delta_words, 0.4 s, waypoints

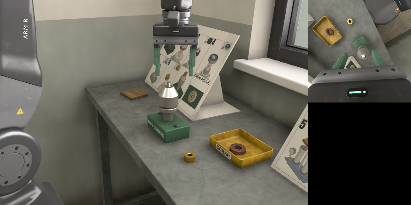R 53 223 737, 0 100 0, -100 0 5, 76. Base. Camera 425, 0 39 92, 100 0 0

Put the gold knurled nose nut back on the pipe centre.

R right 20 down 20 near 60 tipaway 0 close 31 B500500500
